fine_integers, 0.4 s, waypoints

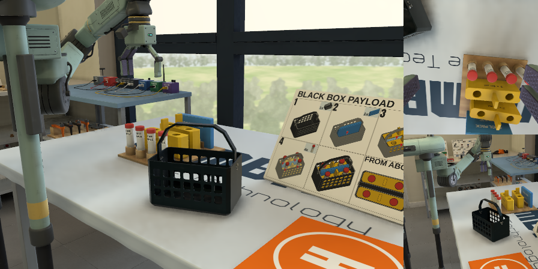R 487 -103 315, 0 0 -100, 0 100 0, 120. Base. Camera -305 -938 414, 77 59 -24, 61 -79 -1
48723,-10274,31485,1,-31414,1,11993,0,0,0

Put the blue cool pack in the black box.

54317,-9151,29678,2445,-31308,-16,11997,36,7,0
